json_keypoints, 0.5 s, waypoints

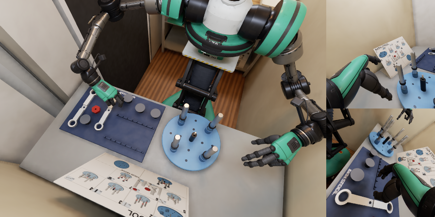R 452 -331 101, 5 5 -100, 9 99 5, 47, tips 15 16 124, 24 78 125, 7 77 125, -10 40 66, -21 39 59. L 470 268 246, 26 -52 -81, -85 28 -45, 96, tips 15 12 123, 24 -105 124, 6 -106 125, -10 -40 66, -22 -39 60. Base. Camera 715 36 804, -42 -17 -89, -43 90 2
{"right": {"points": [446.4, -336.7, 220.8, 449.5, -363.8, 99.3, 455.3, -297.7, 102.9], "thumb": [14.5, 16.0, 124.1], "index": [24.0, 77.5, 125.2], "middle": [6.5, 77.5, 125.1], "ring": [-9.9, 40.4, 65.9], "little": [-21.0, 38.9, 59.3]}, "left": {"points": [439.3, 331.0, 343.6, 421.1, 284.7, 220.0, 519.2, 251.6, 272.4], "thumb": [15.1, 12.3, 123.0], "index": [23.7, -105.4, 124.3], "middle": [5.9, -106.1, 125.3], "ring": [-9.8, -40.1, 66.5], "little": [-21.5, -39.2, 60.2]}, "base": [0.0, 0.0, 0.000]}

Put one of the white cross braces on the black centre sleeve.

{"right": {"points": [449.6, -380.3, 200.6, 452.3, -413.2, 80.6, 446.6, -347.2, 80.6], "thumb": [14.6, 16.1, 124.1], "index": [24.0, 77.6, 125.1], "middle": [6.6, 77.7, 125.2], "ring": [-9.9, 39.9, 66.3], "little": [-21.5, 38.7, 58.7]}, "left": {"points": [439.6, 331.1, 343.4, 421.3, 284.7, 219.8, 519.4, 251.6, 272.2], "thumb": [15.0, 12.0, 123.1], "index": [23.8, -105.4, 124.3], "middle": [5.5, -106.2, 125.3], "ring": [-9.8, -39.7, 66.2], "little": [-21.4, -39.2, 60.1]}, "base": [0.1, 0.1, 0.000]}
